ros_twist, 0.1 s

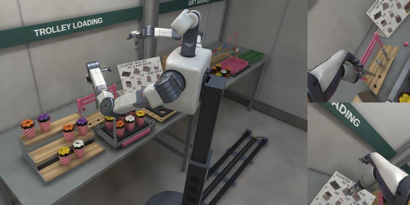R 579 -480 485, 37 -21 -91, 78 -45 43, 96, tips 15 -12 123, 21 106 124, 4 106 125, -13 107 122, -28 104 102. L 644 -72 296, 0 0 -100, -62 79 0, 9, tips 15 -32 124, 24 -55 126, 6 -58 125, -10 -40 61, -20 -38 54. Base. Camera -211 1174 1132, 29 -80 -53, -93 -37 6

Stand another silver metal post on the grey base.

right_twist: {linear: {x: 0.000, y: 0.000, z: 0.000}, angular: {x: 0.00, y: 0.00, z: 0.00}}
right_gripper: {position: 0.096}
right_thumb: {thumb_x: 0.000, thumb_y: 0.000, thumb_z: 0.000}
right_index: {index_x: 0.000, index_y: 0.000, index_z: 0.000}
right_middle: {middle_x: 0.000, middle_y: 0.000, middle_z: 0.000}
right_ring: {ring_x: 0.000, ring_y: 0.000, ring_z: 0.000}
right_little: {little_x: 0.000, little_y: 0.000, little_z: 0.000}
left_twist: {linear: {x: -0.061, y: 0.104, z: 0.028}, angular: {x: 0.00, y: 0.00, z: 0.00}}
left_gripper: {position: 0.000}
left_thumb: {thumb_x: 0.000, thumb_y: 0.000, thumb_z: 0.000}
left_index: {index_x: 0.000, index_y: 0.000, index_z: 0.000}
left_middle: {middle_x: 0.000, middle_y: 0.000, middle_z: 0.000}
left_ring: {ring_x: 0.000, ring_y: 0.000, ring_z: 0.000}
left_little: {little_x: 0.000, little_y: 0.000, little_z: 0.000}
cmd_vel: {linear: {x: 0.000, y: 0.000}, angular: {z: 0.00}}
